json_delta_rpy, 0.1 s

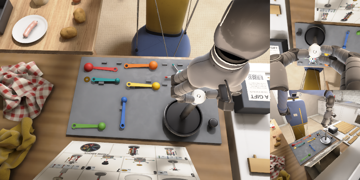R 841 154 1097, 1 0 -100, 14 -99 0, 27, tips 0 -27 159, 15 23 161, -15 21 160. Base. Camera 1040 48 1555, -37 -12 -92, -21 98 -5

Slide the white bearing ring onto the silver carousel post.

{"arm": {"position": {"x": -0.3, "y": -0.1, "z": -2.3}, "grip": 0.08}}
